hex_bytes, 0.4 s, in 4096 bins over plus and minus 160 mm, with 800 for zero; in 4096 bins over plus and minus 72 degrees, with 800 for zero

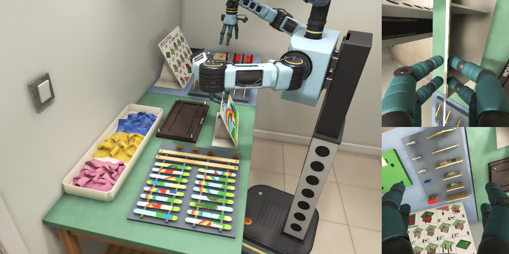R 218 477 1573, 0 100 0, -48 0 -88, 112, tips 19 -66 131, 19 66 131, -19 66 131, -19 -66 131. L 166 635 1179, 51 86 -7, -85 52 12, 5, tips 19 11 130, 19 -10 131, -19 -11 131, -19 10 131. Base. Camera 798, 1 56 83, 100 -2 0

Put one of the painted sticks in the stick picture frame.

800800800800800800000800800800800800800800800800800800800800800800800800800C9380083780E8007D38008007D3800800834806800800800
